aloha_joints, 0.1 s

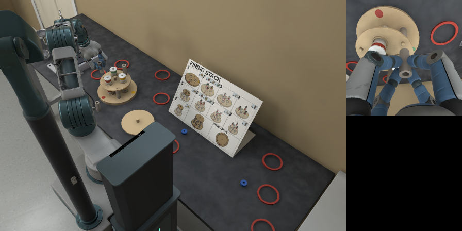R joints 8 22 39 80 28 52 2, 588 -358 938, -5 -31 -95, 58 -79 22, 17, tips 0 -18 157, 20 0 157, 0 18 157, -16 0 157. Torso joints 594. Base. Camera -548 265 1907, 47 -48 -74, -72 -70 0
[0.134, 0.384, 0.679, 1.390, 0.491, 0.901, 0.031, 0.11, 0.000, -0.018, 0.157, 0.020, 0.000, 0.157, 0.000, 0.018, 0.157, -0.016, 0.000, 0.157, 0.594, 0.000, 0.000, 0.000]

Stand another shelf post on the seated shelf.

[0.144, 0.419, 0.677, 1.423, 0.394, 0.877, 0.078, 0.02, 0.000, -0.012, 0.154, 0.009, -0.001, 0.151, 0.000, 0.008, 0.152, -0.004, -0.001, 0.152, 0.594, 0.000, 0.000, 0.000]
